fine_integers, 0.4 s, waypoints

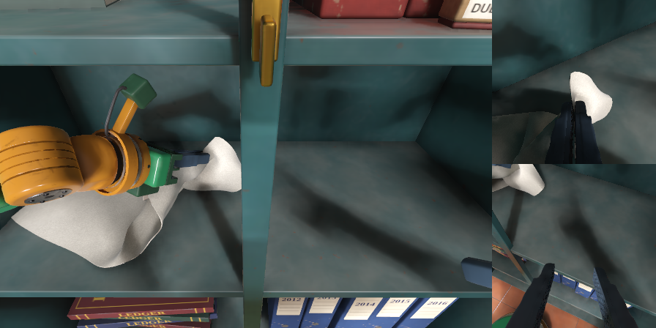R 248 -210 166, 68 25 -69, 34 -94 -1, 44. L 472 77 106, 76 -41 -51, -48 -88 -1, 3. Head 0 38. Camera 138 0 350, 79 0 -61, 0 -100 0
24792,-20957,16578,-27233,-4699,-11621,4422,47163,7734,10562,24649,-6332,14013,253,15,6582

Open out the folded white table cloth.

24813,-20967,16571,-27234,-4703,-11631,4422,50577,376,10138,24555,-6642,13922,46,24,6581
